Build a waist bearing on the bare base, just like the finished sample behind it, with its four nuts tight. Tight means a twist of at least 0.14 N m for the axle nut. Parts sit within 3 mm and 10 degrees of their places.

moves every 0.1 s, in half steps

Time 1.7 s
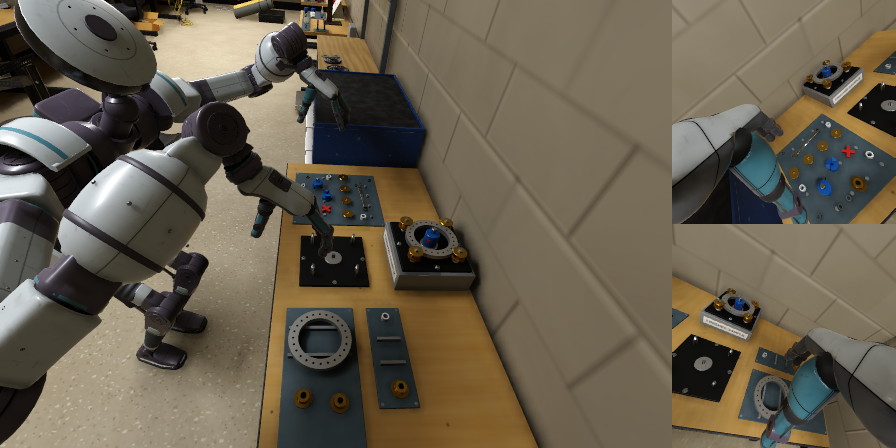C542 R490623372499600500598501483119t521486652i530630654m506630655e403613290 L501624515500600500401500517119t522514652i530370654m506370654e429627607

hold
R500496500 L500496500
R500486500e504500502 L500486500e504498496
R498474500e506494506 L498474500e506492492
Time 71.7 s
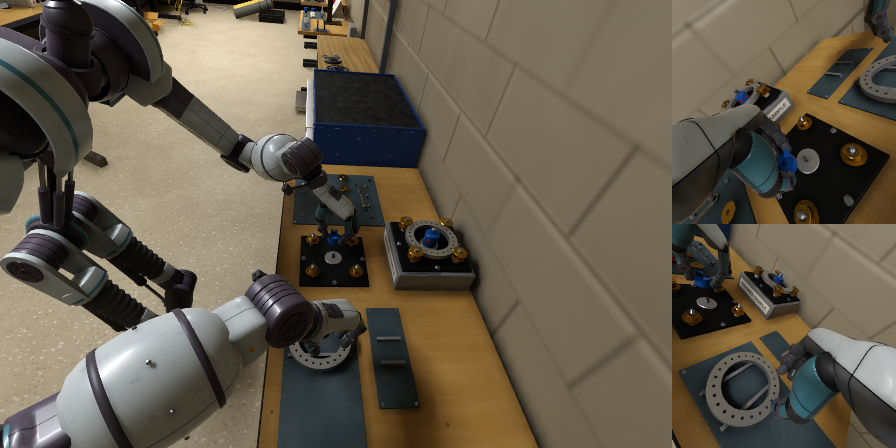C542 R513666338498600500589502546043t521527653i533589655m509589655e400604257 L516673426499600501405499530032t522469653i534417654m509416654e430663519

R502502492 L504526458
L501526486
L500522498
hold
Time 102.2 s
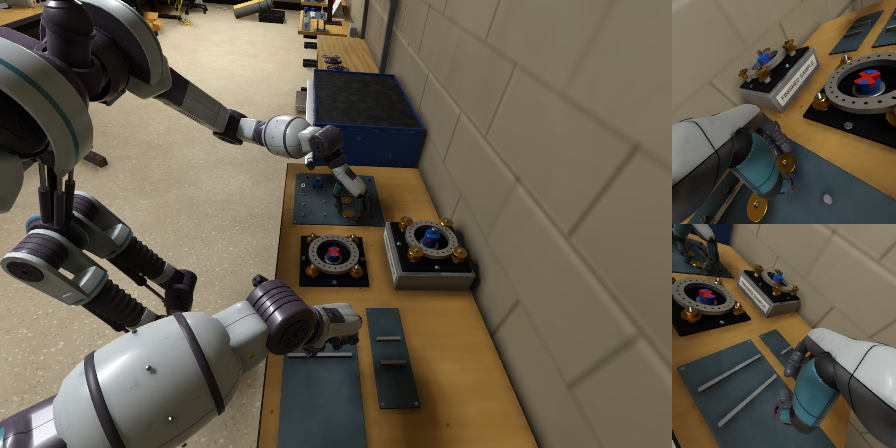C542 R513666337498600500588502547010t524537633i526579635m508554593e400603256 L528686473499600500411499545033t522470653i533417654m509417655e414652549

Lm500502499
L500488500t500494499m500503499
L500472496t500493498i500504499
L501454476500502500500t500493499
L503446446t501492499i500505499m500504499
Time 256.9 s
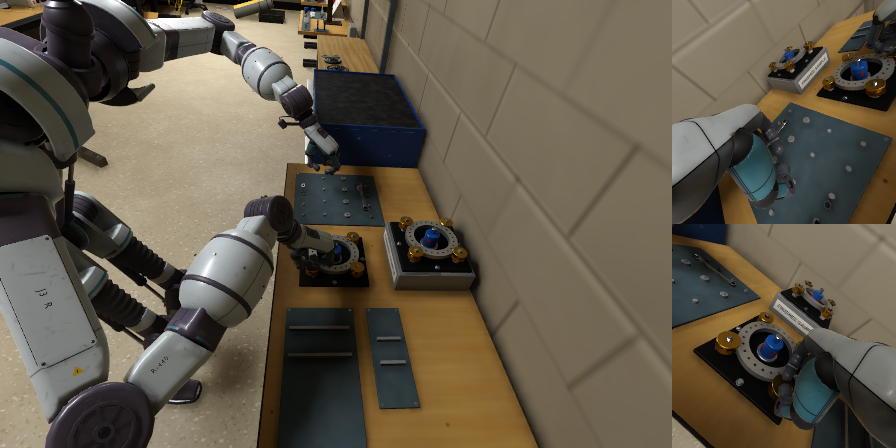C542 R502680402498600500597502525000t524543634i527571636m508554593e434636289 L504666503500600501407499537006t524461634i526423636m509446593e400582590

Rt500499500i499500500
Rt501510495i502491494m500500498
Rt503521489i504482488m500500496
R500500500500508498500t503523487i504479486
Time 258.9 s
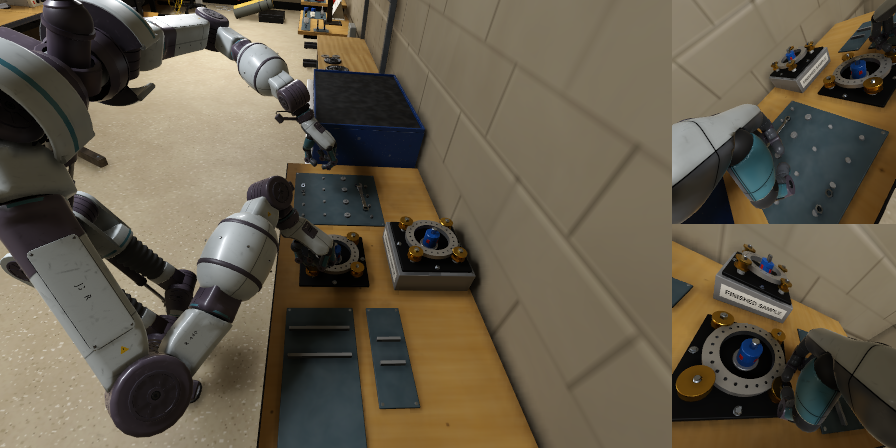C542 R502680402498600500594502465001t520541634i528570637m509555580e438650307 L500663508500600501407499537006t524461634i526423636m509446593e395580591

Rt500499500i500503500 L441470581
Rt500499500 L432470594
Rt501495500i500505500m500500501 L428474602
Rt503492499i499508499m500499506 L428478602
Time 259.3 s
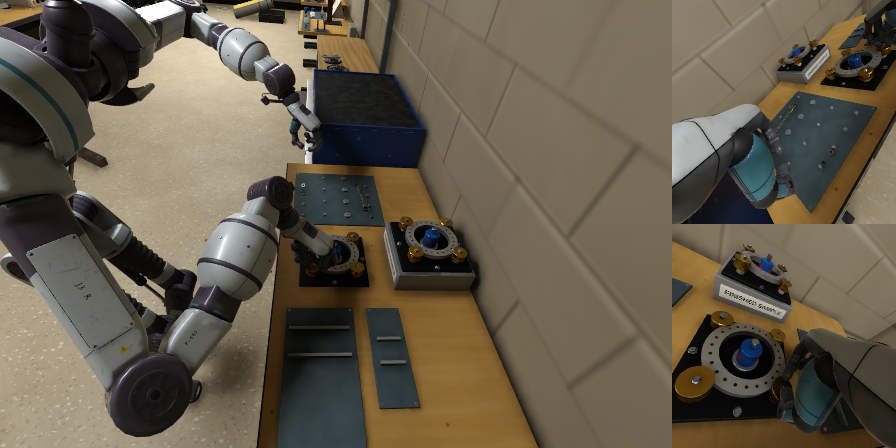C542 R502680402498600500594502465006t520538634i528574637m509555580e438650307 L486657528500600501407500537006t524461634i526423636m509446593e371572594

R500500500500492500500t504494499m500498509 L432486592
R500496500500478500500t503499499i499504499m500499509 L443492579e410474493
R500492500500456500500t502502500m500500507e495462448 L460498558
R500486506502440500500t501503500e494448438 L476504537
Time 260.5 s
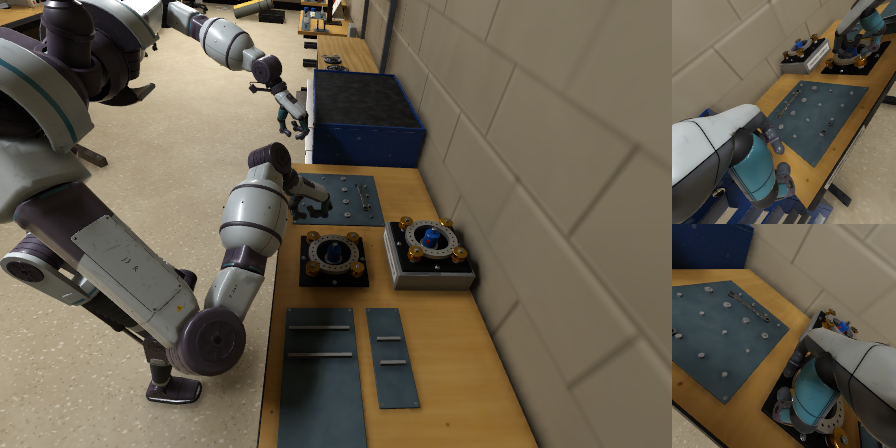C542 R496672447498600499597502524009t524537633i526580635m509554593e455649328 L474656544499600501407499537006t524461634i526423636m509446593e350565593

R482504635502486500500e533514616
R482506635500484500500e527512616
R482508633500484498500e521506613
R482510631502486498500e515504611
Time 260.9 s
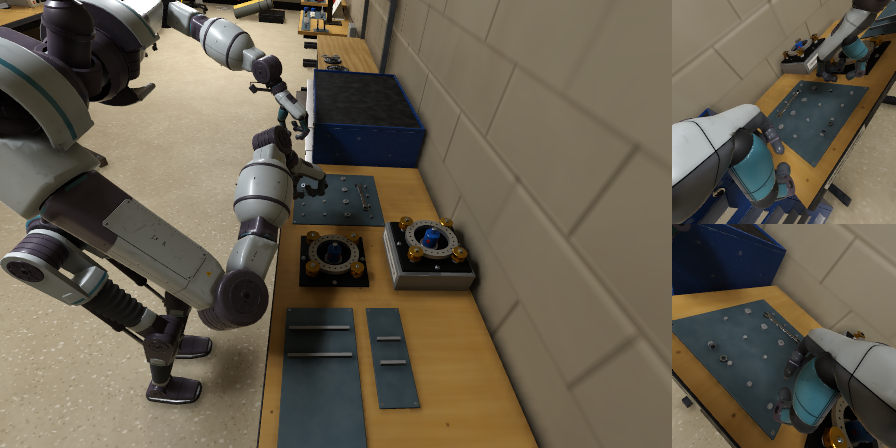C542 R492674475498600498594502534009t524537633i526580635m509554593e462651353 L474656544499600501407499537006t524461634i526423636m509446593e351565593

R482514631502486498500e512500609
R483518625502486500500e506500603
R486524603502488500500e499500582
R489530576502492500500e493504556
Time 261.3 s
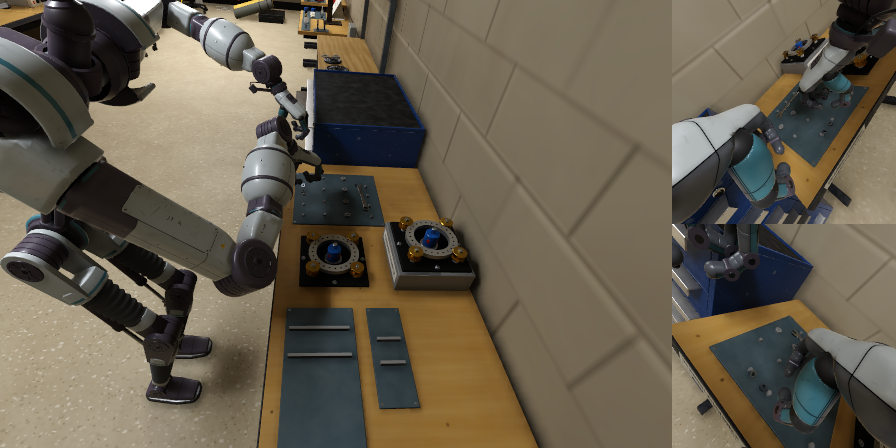C542 R489678498498600498591503542009t524537633i526580635m509554593e463651374 L474656544499600501407499537006t524461634i526423636m509446593e351565593

R496528540
R499524512
R500516498
hold
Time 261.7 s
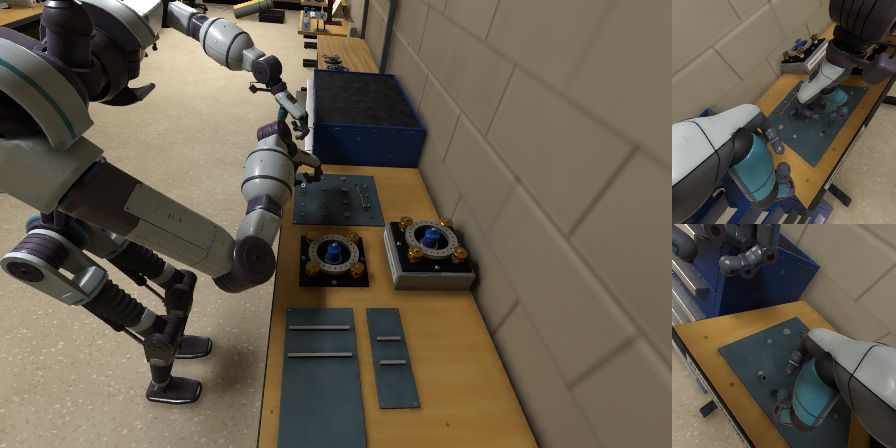C542 R489682502498600499590502543009t524537633i526580635m509554593e462652378 L474656544499600501407499537006t524461634i526423636m509446593e351565593

hold
hold
hold
hold
L502500498
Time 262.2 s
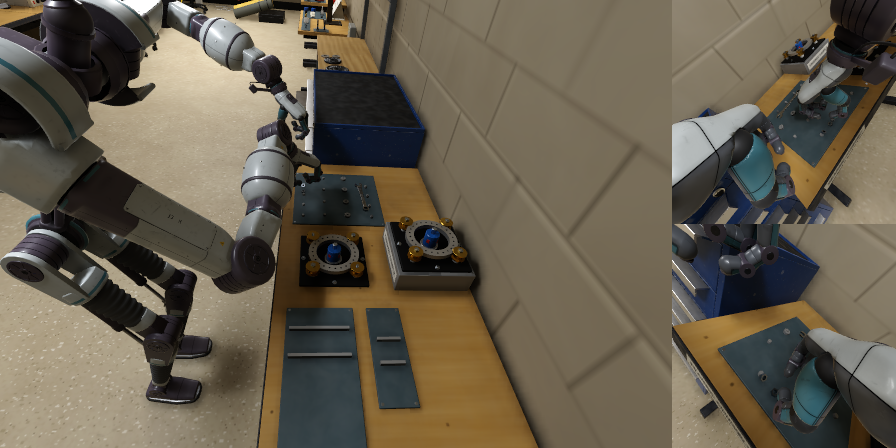C542 R489682502498600499590502543009t524537633i526580635m509554593e461652378 L474656544499600501407499537006t524461634i526423636m509446593e350565593

hold
hold
hold
R500508500500498498500
R498518498
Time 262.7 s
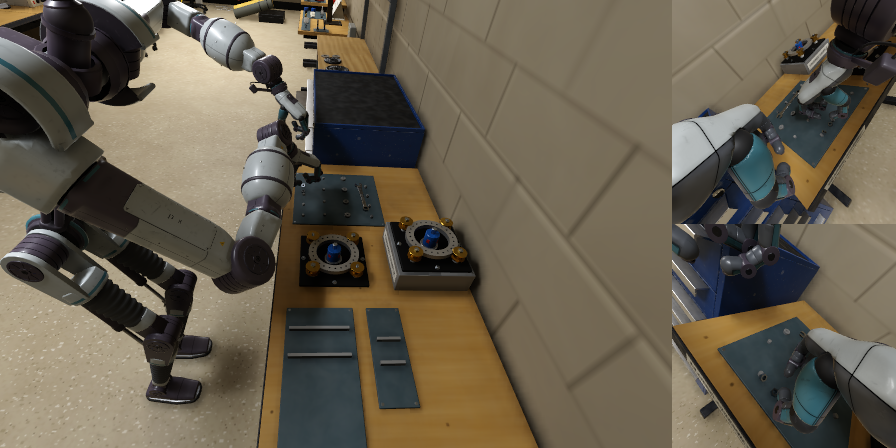C542 R489682502499600499590501543009t524537633i526580635m509554593e461652378 L475656544499600501407499537006t524461634i526423636m509446593e351565593

R498530498
R500532500
R500530500502500500500
R500524500
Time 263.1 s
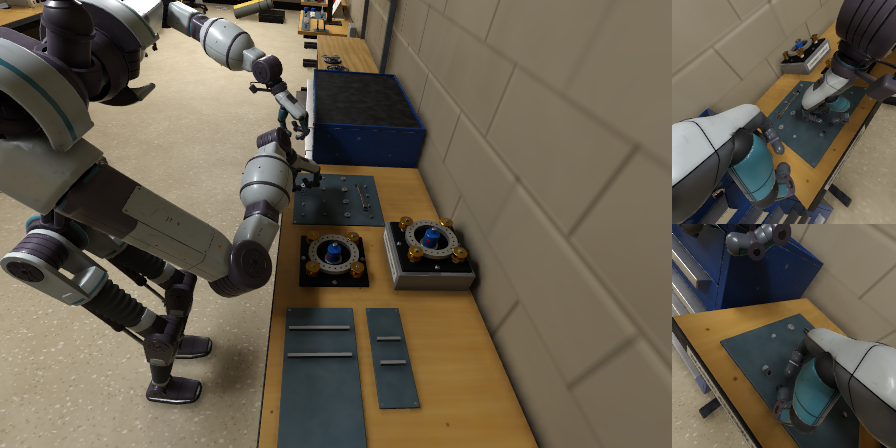C542 R488688502499600500590501544009t524537633i526580635m509554593e459654376 L475656544499600501407499537006t524461634i526423636m509446593e351565593

R500516498e500502494
R500508500
R502504500
R500502500
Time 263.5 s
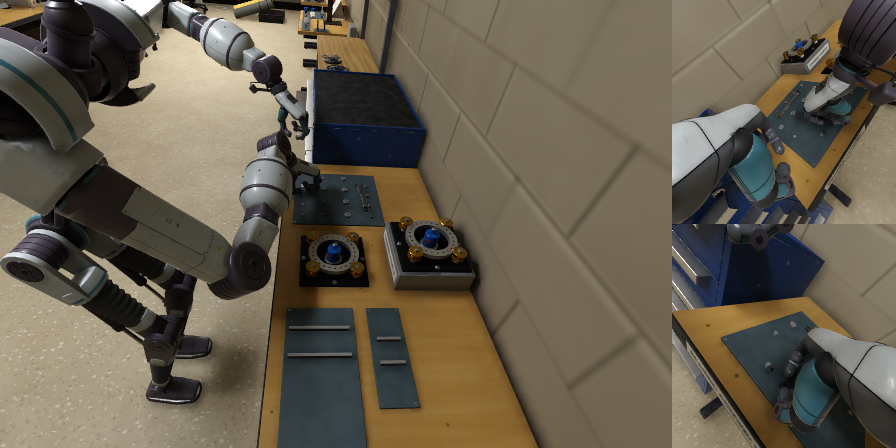C542 R488691501499600500590501544009t524537633i526580635m509554593e459655376 L475656544499600501407499537006t524461634i526423636m509446593e351565593

hold
hold
Rt500503500i500496500 Lt500502500i500498500
Rt500504500i500495500
Ri500495500
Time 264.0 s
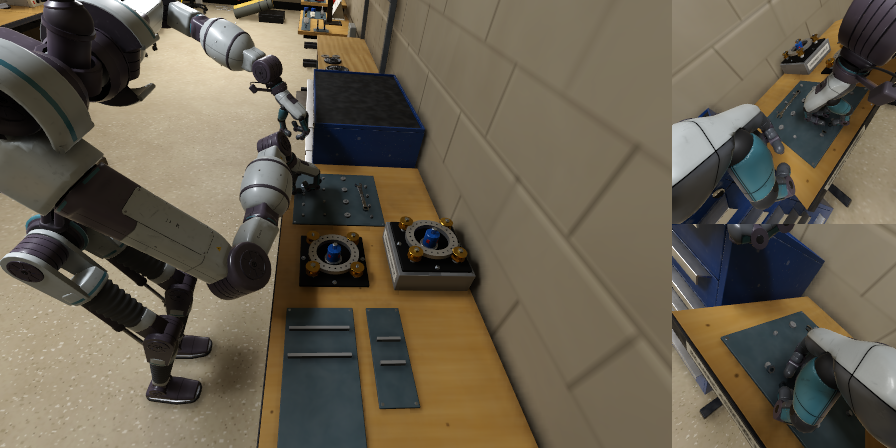C542 R488691501499600500590501544006t524539633i526577636m509554593e459655376 L475656544499600501407499537008t524462634i526421636m509446593e351565593

Rt500503500i501495500
Rt500503500i501495500
Ri501495500
Rt500503500i500495500
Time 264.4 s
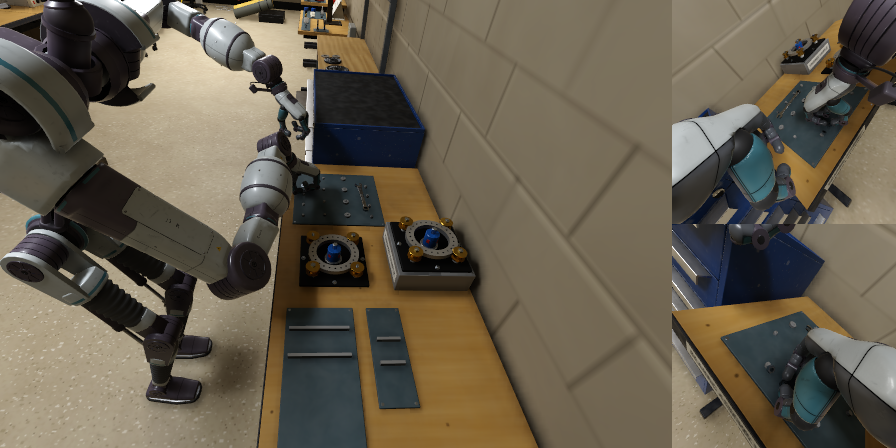C542 R488691501499600500590501544000t524543633i527571636m509554593e459655376 L475656544499600501407499537009t524463634i526421636m509446593e351565593

Rt500500499i500499499
Rt500502498i500497498m500500498
Rm500500496
Rt501504499i501496499
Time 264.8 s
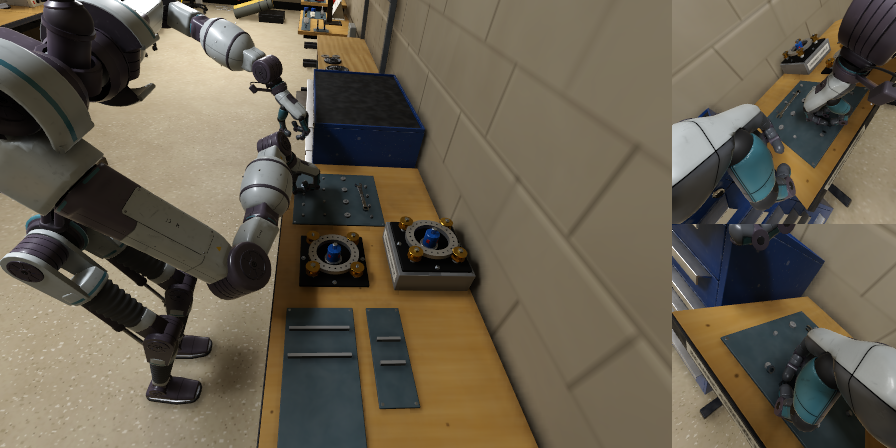C542 R488690501499600500590501544000t524542633i527570635m509554591e459655376 L475656544499600501407499537009t524463634i526421636m509446593e351565593

Rt501505499m500500496
Ri501495498m500500496
Rt501506498i501494497m500500496
Rt501507497m500500496
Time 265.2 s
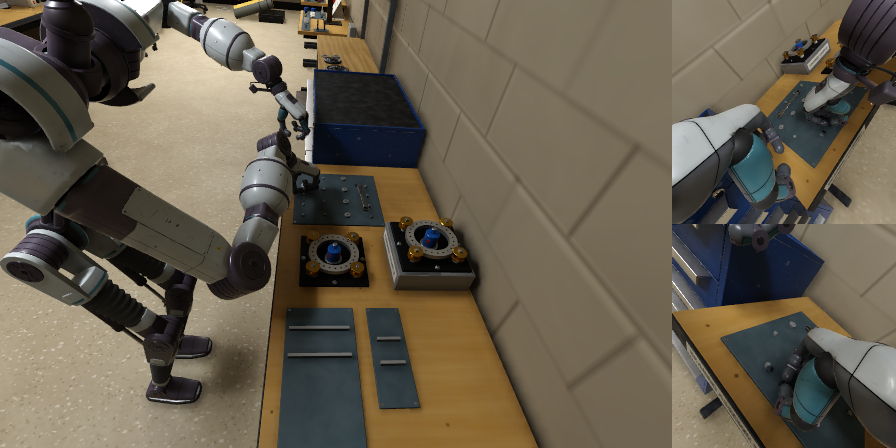C542 R488690501499600500590501544000t524543633i527570636m509554586e459655376 L475656544499600501407499537009t524463634i526421636m509446593e351565593

hold
Rt501508497i501492496m500501497
hold
Rt501509496m500501497
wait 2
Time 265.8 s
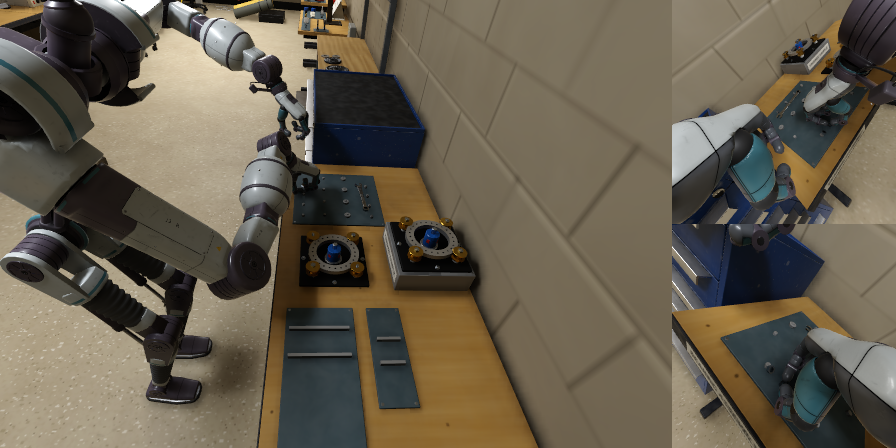C542 R488690501499600500590501544000t524543633i527570636m509556581e459655376 L475656544499600501407499537009t524463634i526421636m509446593e351565593

Ri502491495m500500498
hold
hold
R500496500 L502504496
R500482500 L505510486504498498500
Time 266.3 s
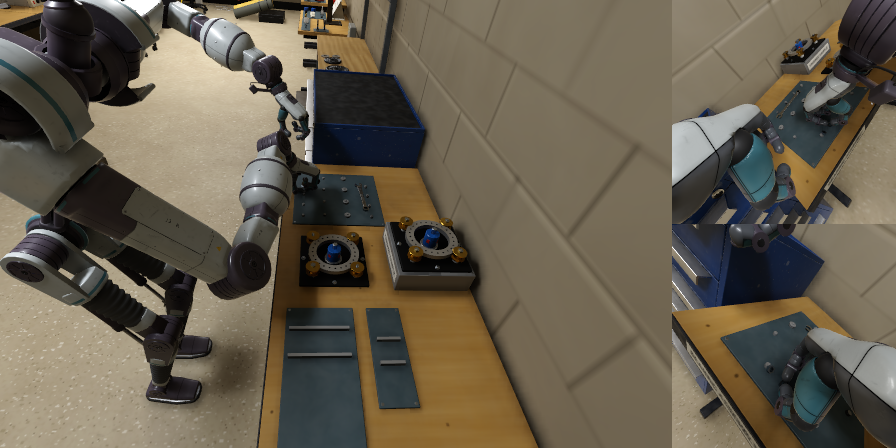C542 R488690501499600500590501544000t524543633i528570636m509556579e459655376 L475656543499600501407499537009t524463634i526421636m509446593e351565593

R504464492500492500500 L510520469508492496500
R511448477500476500500 L517532449514486497500
R521450455500456500500e540456426 L522542433520482495500
R530460438500440500500e546444397 L527548419522482493500
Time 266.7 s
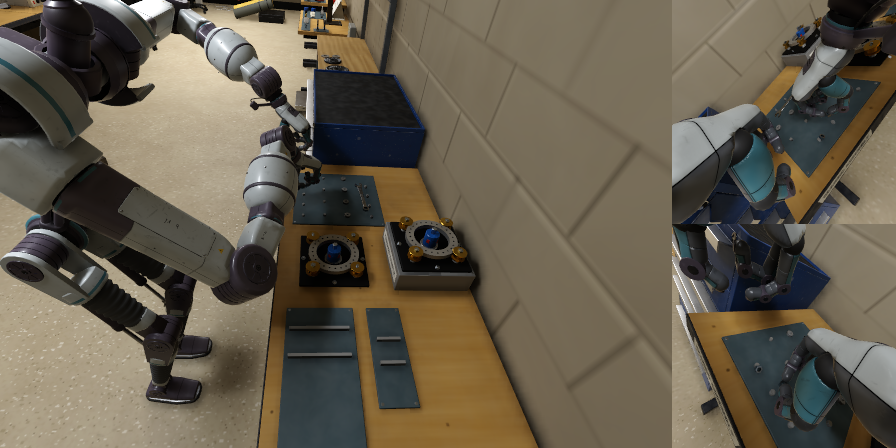C542 R491680496500600500579500562000t524543633i528570636m509556579e464650369 L478663533501599512404498528009t524463634i526421636m509446593e361569594

R537474424500428502500e543436380 L529552414525480489500
R537480418500420504500e537430378 L531556410525478487500
R539480416502416504500e535422388 L531554412525478487500
R539482418502418504500 L526546427521482489500
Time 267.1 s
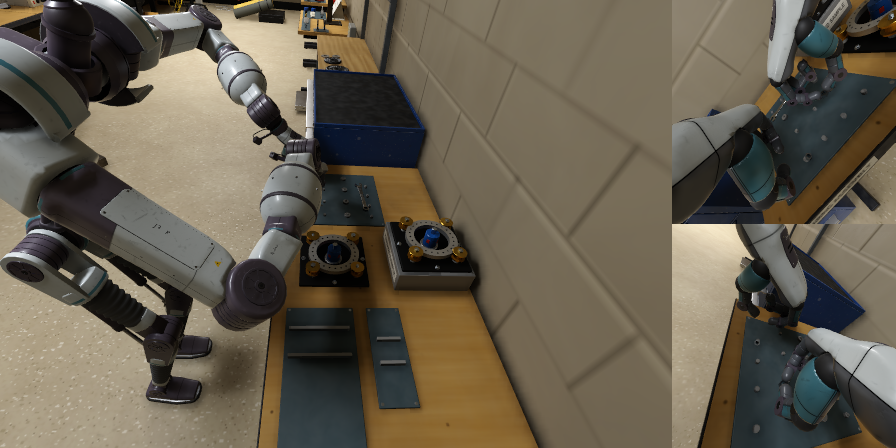C542 R498676479500600499533501594000t524543633i528570636m509556579e473636346 L485674516506596527401502513009t524463634i526421636m509446593e387580593

R539484420502422504500 L519538445517488491500
R537484424502424504500e523430447 L510530469510492495500
R534484426502424504500e520440465 L503524486
R537484424502424502500 L498516498
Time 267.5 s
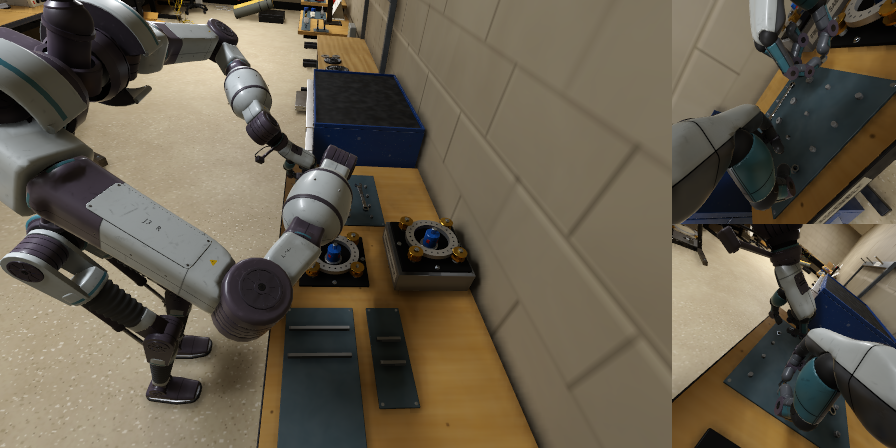C542 R505673464500600500480500598000t524543633i528570636m509556579e477622334 L487680510507594533400505508009t524463634i526421636m509446593e401589589

R537486422500420504500 L498510500
R539488416498416504500
R541488412498410502500
R541488410498408502500e526462532
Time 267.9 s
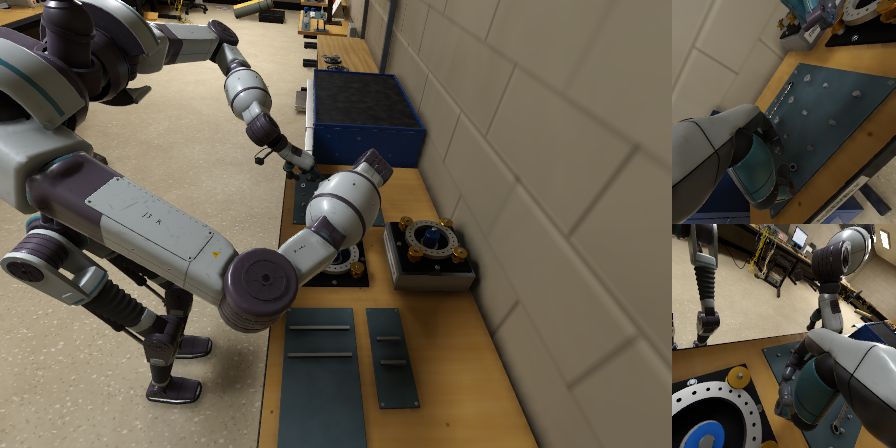C542 R513671446500600501428499569000t524543633i528570636m509556579e480617335 L487680510508594534400505509009t524463634i526421636m509446593e401590589

R541488412498408502500e534444534
R541488412496410502500e534440536
R541490410494410502500e528446534
R541492410494408500500e530424528
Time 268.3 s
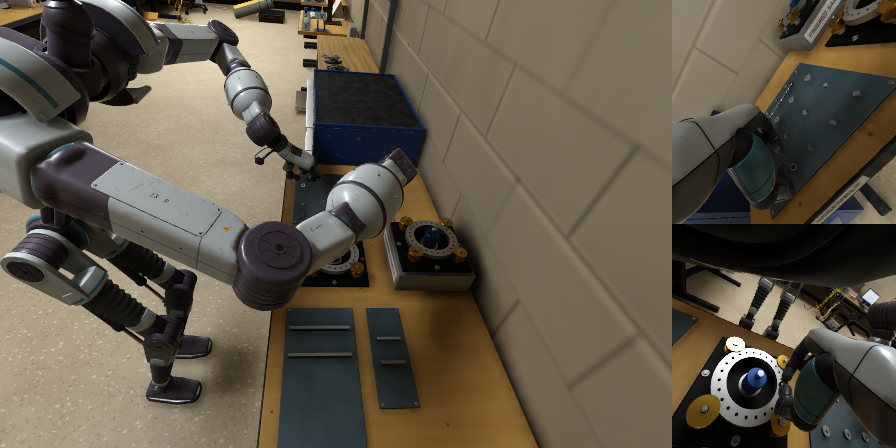C542 R521669428499600502401499512000t524543633i528570636m509556579e485607340 L487680510508594534401505509009t524463634i526421636m509446593e401589589

R541500410496408500500e535394520
R541506410496410500500e531378516
R537514416496416500500e521406511
R532516426496428500500e512430507
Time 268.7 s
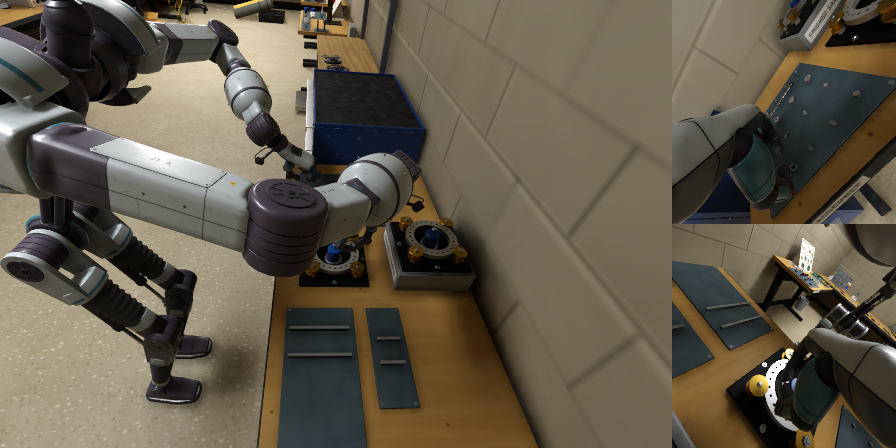C542 R529671411499600501412499453000t524543633i528570636m509556579e491586342 L487680510508594533400505509009t524463634i526421636m509446593e401589588

R521524449496452500500e508456508
R514524473496472500500e505476512
R507526490
R502522498
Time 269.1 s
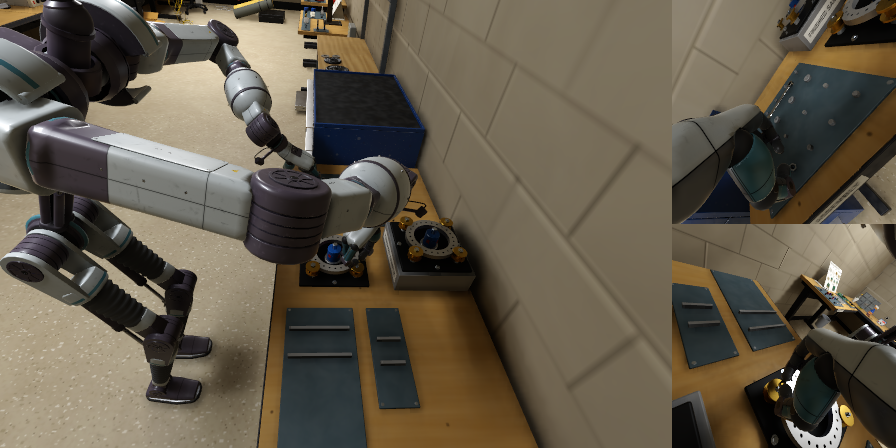C542 R531676406498600500422498438000t524543633i528570636m509556579e492581343 L487680510508594533400505509009t524463634i526421636m509446593e401590588

hold
R500504498500500498500
hold
hold
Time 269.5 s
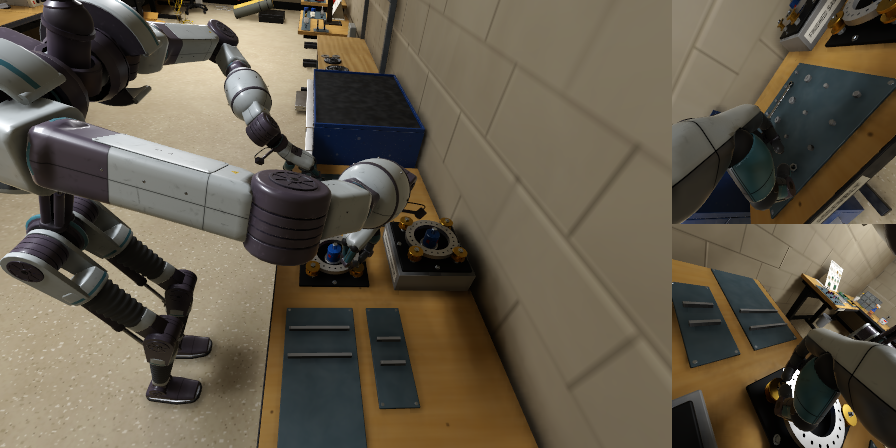C542 R531677405499600500422499438000t524543633i528570636m509556579e492582343 L487680510508594533401505509009t524463634i526421636m509446593e401589589

L500510502
L502520506
L503528510
L503530510
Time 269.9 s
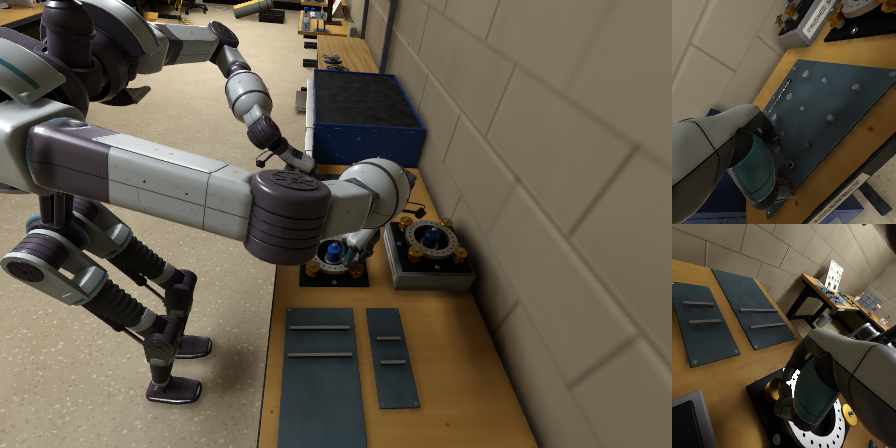C542 R532677405499600500422499438000t524543633i528570636m509556579e492582343 L487684512507594534400505509009t524463634i526421636m509446593e401590588

L502528508
L502522508
L500514506
L500508502
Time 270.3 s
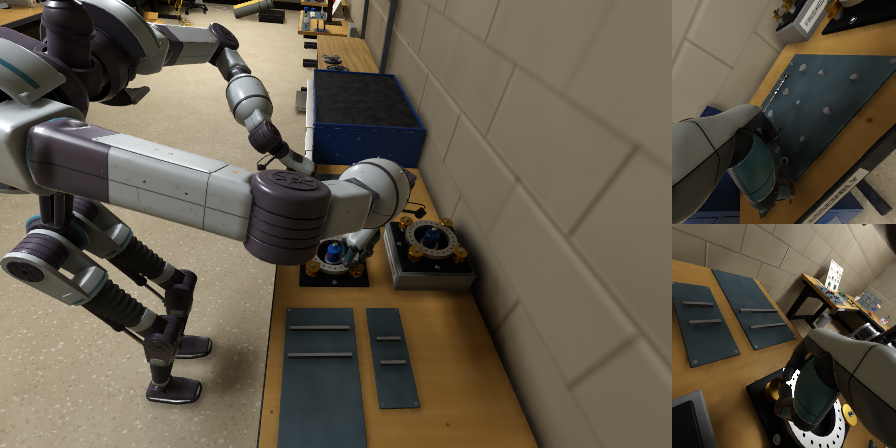C542 R532677405499600500422499438000t524543633i528570636m509556579e492582343 L487689513507594534400505509009t524463634i526421636m509446593e401592588

L500504500
hold
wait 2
Lt499495500i500504500
Lt500494500i501506500
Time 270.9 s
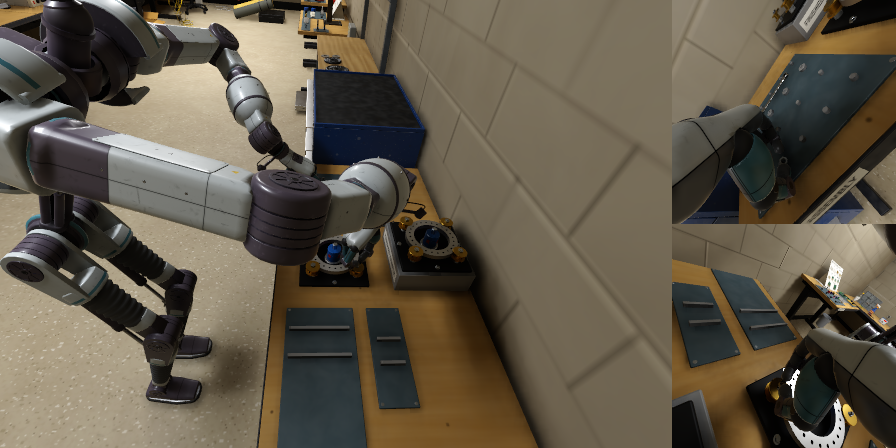C542 R532677405499600500421499438000t524543633i528570636m509556579e492582343 L487689513508594533401505509008t524462634i526421636m509446593e401592588

hold
Lt500497500i501506500
Lt500498500i500505500
Lt500502499i500501499
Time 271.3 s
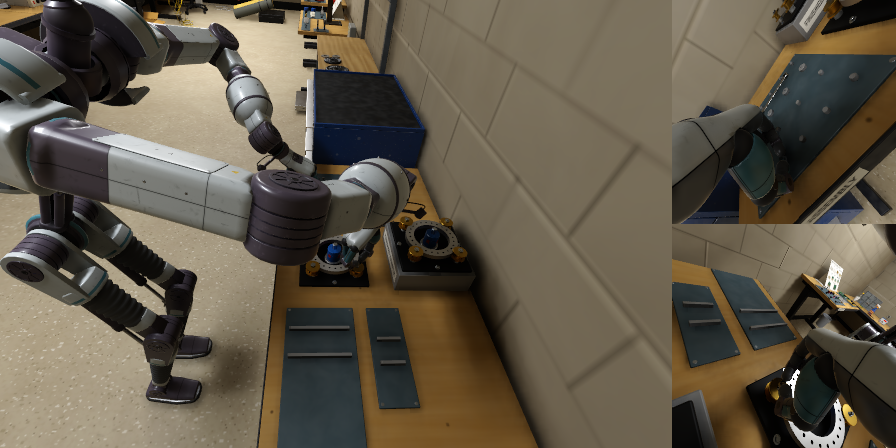C542 R532677405499600500421499438000t524543633i528570636m509556579e492582343 L488689513508594533401505509000t524458634i527428636m509446593e401592588

Lt500500498i500502498m500500499
Lt501498498i501502498m500500497
L500500500498500500500t500497499i500504499m500501496
L500496500494500502500t500497499m500500496
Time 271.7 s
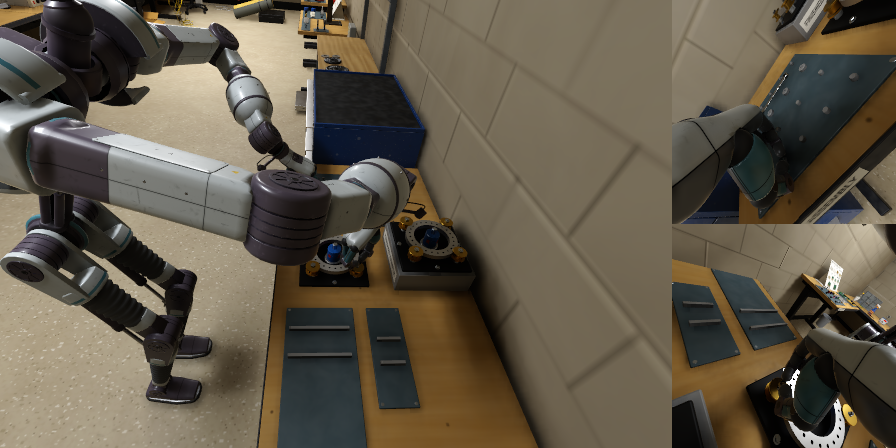C542 R532677405499600500422499438000t524543633i528570636m509556579e492582343 L487689513508594533401505509000t524458633i527429635m509446590e401592588

L500492498484500505500t500496499m500500496
L502492498471500508500i501504498m500500496
L502494496459500510500m500500496e461464516
L500498496451500511500m500500496
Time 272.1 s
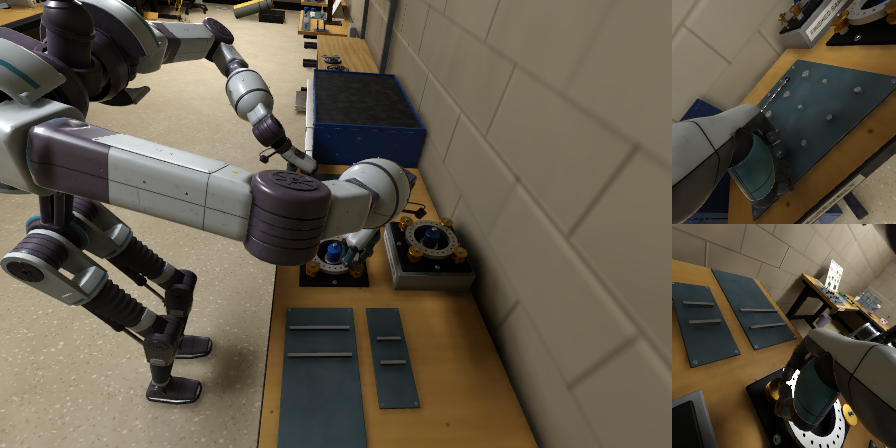C542 R532677405499600500422499438000t524543633i528570636m509556579e492582343 L487688512503599516400501508000t524458633i527430635m509446585e396588590

L502500496449500511500t501496498i501504498m500500496
L502506496453500511500t501495498m500500496
L502508498465500508500t501494498i501505498m500499497
R500500500 L502508498478500505500m500499498
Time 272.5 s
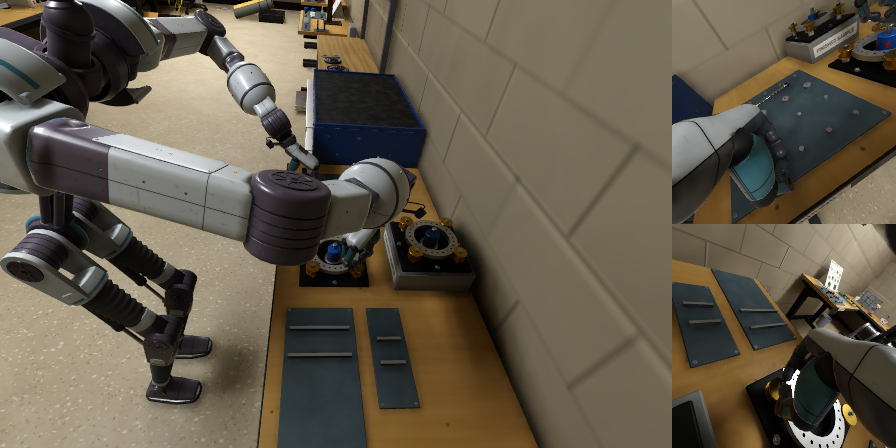C542 R531676405499600500421499438000t524543633i528570636m509556579e492582343 L487689509495599486400496509000t524457633i528430635m509446580e389584592

L502506500488500501500t500495498m500498498
Lt500497499i500503498m500499499
L500500500498500500500t500498499m500500502
Li500503499m500501503
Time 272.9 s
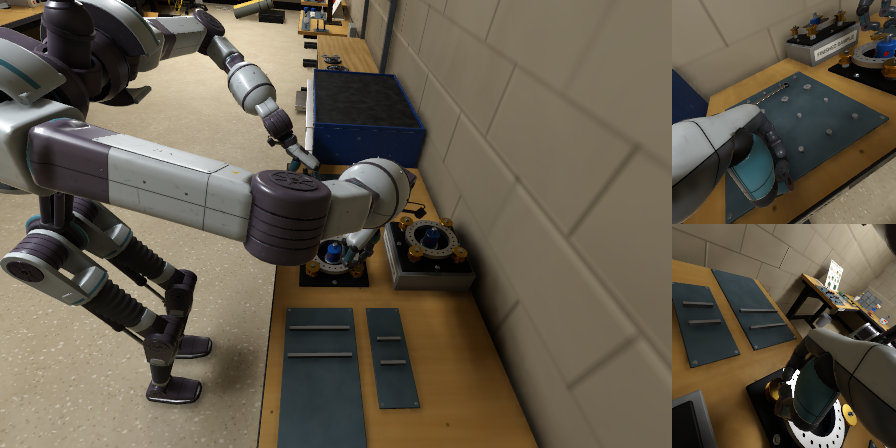C542 R531676405499600500421499438000t524543633i528570636m509556579e492582343 L487690509495598481400496509000t524457633i527430635m509444579e389583592

Lm500501504
Lt500499499i500501499m500500501
Lt500499500i500500499m500499498
Lt500501500i500499500m500499497
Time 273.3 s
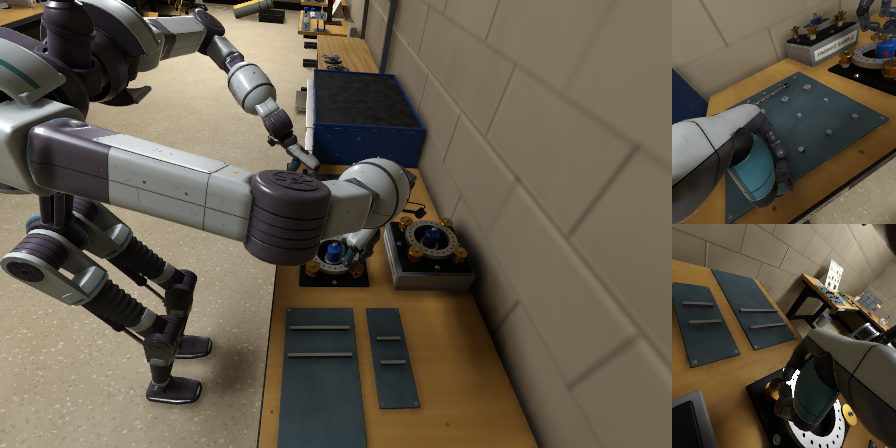C542 R531676405499600500421499438000t524543633i528570636m509556579e492582343 L487690509495598481400496509000t524458633i527430635m509445582e389583592

Li500499500
Lt500502500i500498500
Lt500504500i499494500m500501505
Lt500506500i499492500m500502509
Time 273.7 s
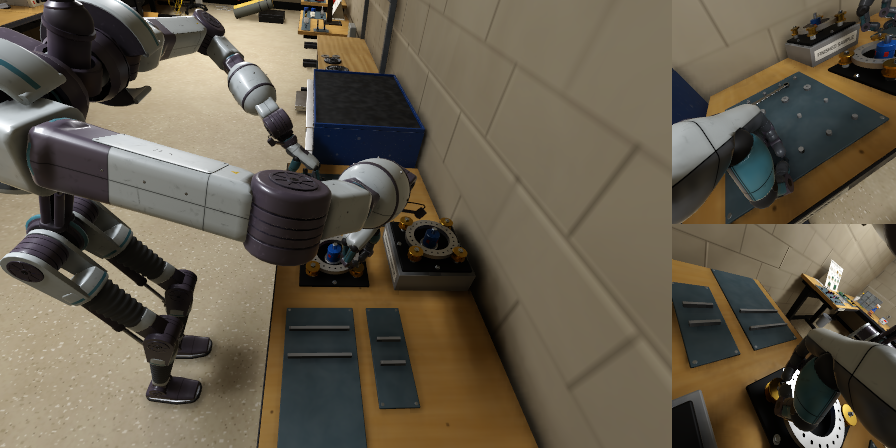C542 R531676405499600500421499438000t524543633i528570636m509556579e492582343 L487690509495598481400496509003t524459633i527428635m509444580e389583592

Lt500504500i499493500m500502509
Lm500500507
Lm500499505
L500498500502500500500
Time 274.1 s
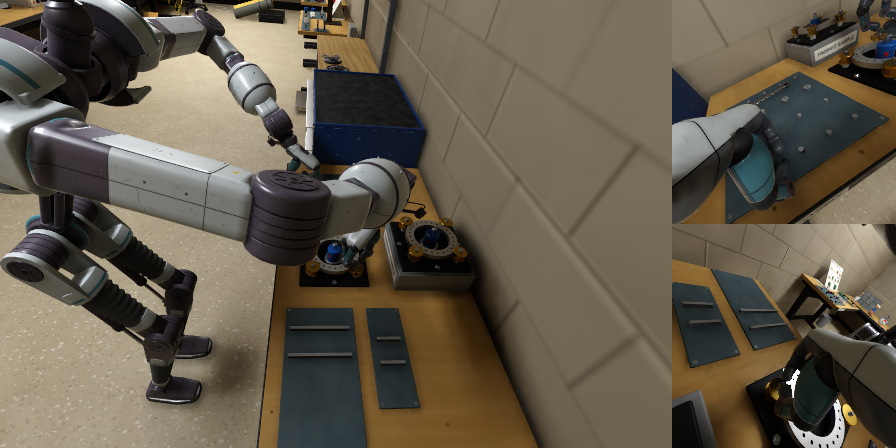C542 R531676405499600500422499438000t524543633i528570636m509556579e492582343 L487690509495598481400496509009t524463633i526421635m509446591e389583592

L500494500504500498500
L500484498510500497500t500499500
L500476498516500497500
L498470496518500495500
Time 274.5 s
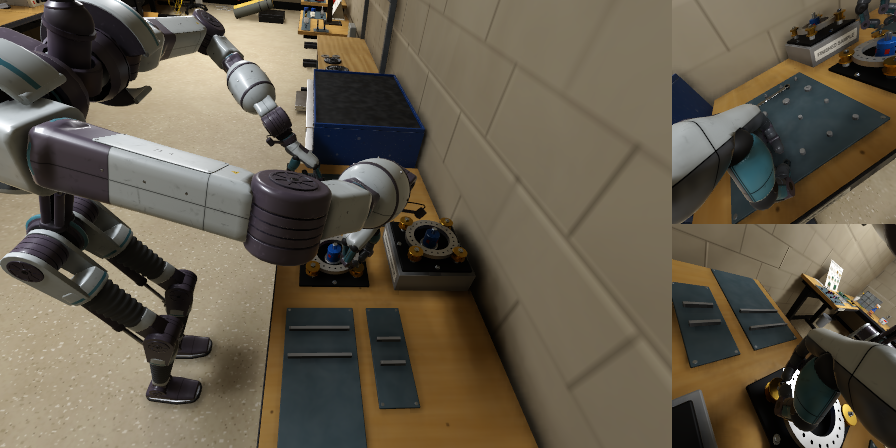C542 R531676405499600500422499438000t524543633i528570636m509556579e492582343 L488687509496599487400497508009t524463633i526421635m509445592e389583592

L498470498520500495500
L498474498518500495500
L500482498512500497500
L500490498508500498500
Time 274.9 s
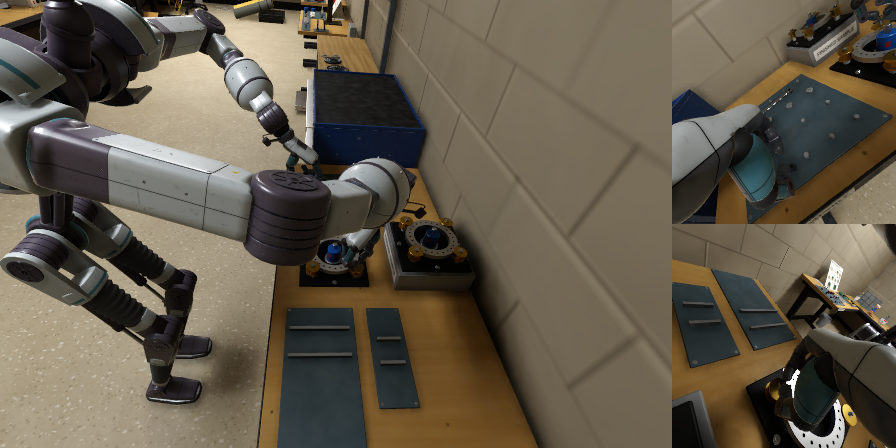C542 R531676405499600500421499438000t524543633i528570636m509556579e492582343 L488681509500600499400500508009t524463633i526421635m509445592e390583592

hold
hold
hold
L500500500500490500500
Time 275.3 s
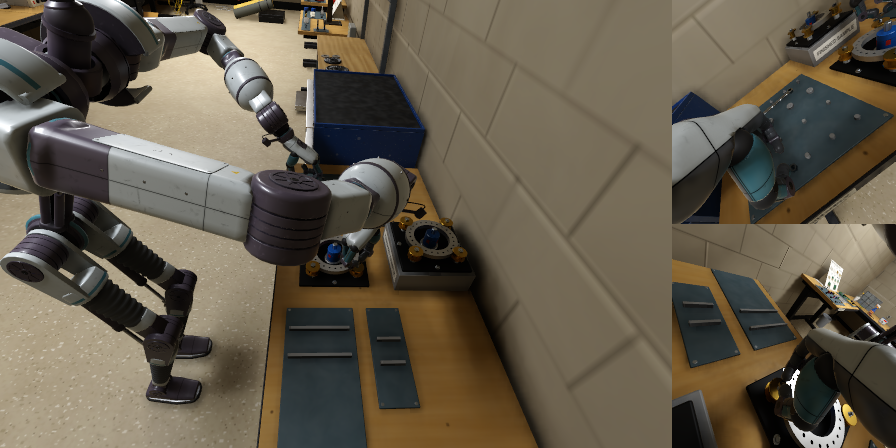C542 R531676405499600500422499438000t524543633i528570636m509556579e492582343 L488681509500600501400500508009t524463633i526421635m509445592e390583592

L500502500500480500500
L500512500500482500500
L500522500500488500500
L500530500500488500500
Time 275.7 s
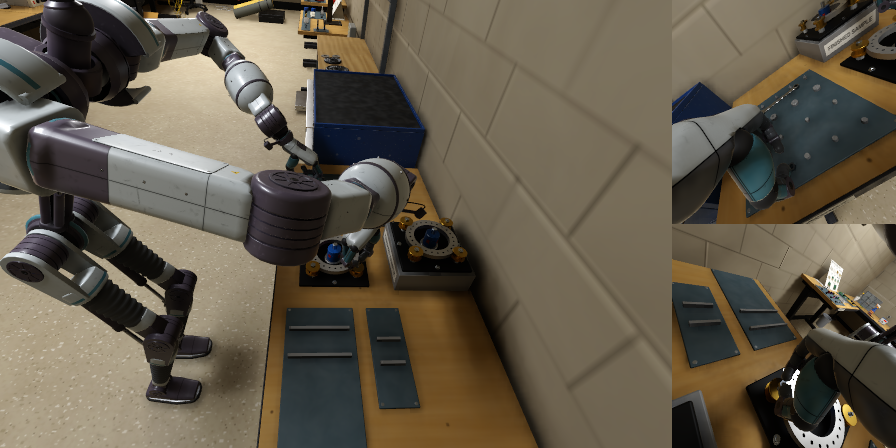C542 R531676405499600500422499438000t524543633i528570636m509556579e492582343 L488683509500600500400500497009t524463633i526421635m509445592e392585591

L500534500500488500500e522512493
L500530500500492500500
L502522500
L500514500
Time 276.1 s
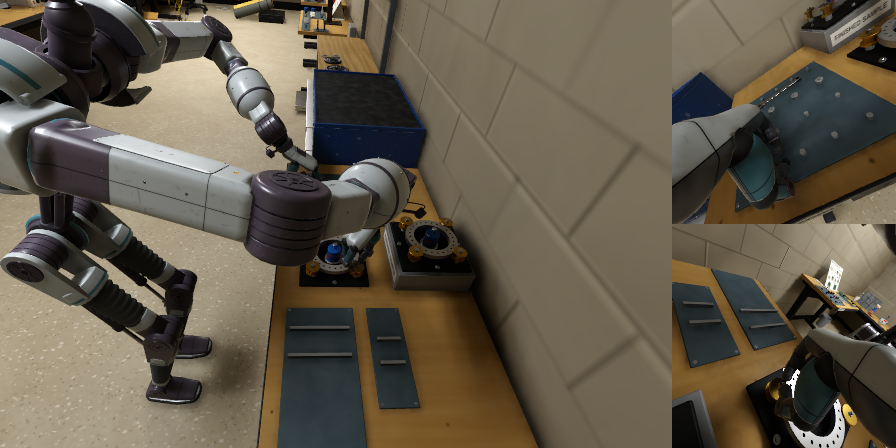C542 R532676405499600500422499438000t524543633i528570636m509556579e492582343 L488689509500600500400500491009t524463633i526421635m509445592e395587590

Rt502509496 L500510500
hold
hold
hold
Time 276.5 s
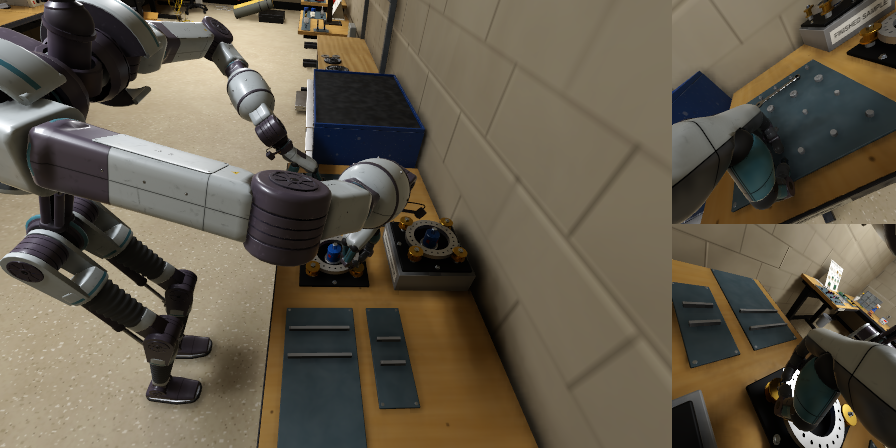C542 R532676405499600500421499438000t524543634i528570636m509556579e492582343 L488690509500600500400500491009t524463633i526421635m509445592e396588590

Lt500499500i500502500
Lt500496500i500505500
hold
Lt500496500i500505500
Lt500497500i501505500
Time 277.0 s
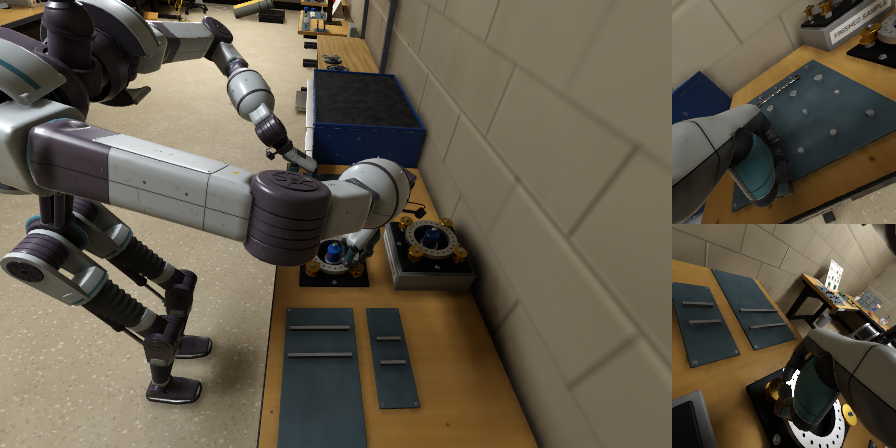C542 R531676405499600500421499438000t524543634i528570636m509556579e492582343 L488690509500600500400500491003t524459633i527425635m509445592e396588590

Li501505500
Lt500497500i501505500
Lt500501500i500501500
Lt500498498i500503498m500500499
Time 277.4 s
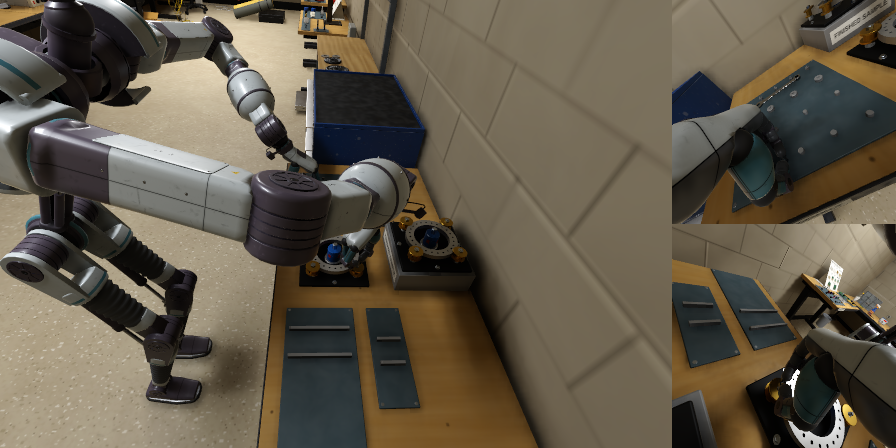C542 R531676405499600500422499438000t524543634i528570636m509556579e492582343 L488690509500600500400500491000t524458634i527429636m509445592e396588590

Lm500500497
L500498500t501495498i501504498m500501496
L500488500t501496499m500500496
L500476494t501495499m500500496
